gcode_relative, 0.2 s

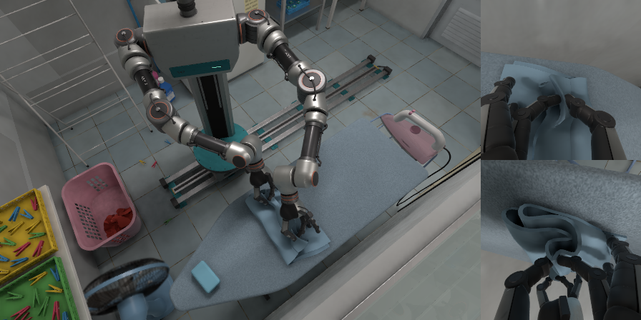R 708 201 925, 59 21 -78, -55 80 -21, 0, tips 0 -16 145, 23 78 145, 0 1 140, -23 77 146. L 863 273 934, 69 7 -72, 33 -92 23, 1, tips 0 12 143, 23 -78 145, 0 -7 142, -23 -78 145. Base. Camera 1054 108 1913, -48 1 -88, 13 99 -7

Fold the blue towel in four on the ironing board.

T1 G91 G1 X0.0 Y0.0 Z0.0 A0.0 B0.0 C0.0 S0.0
T2 G91 G1 X0.6 Y0.6 Z-5.0 A0.0 B0.0 C0.0 S0.0
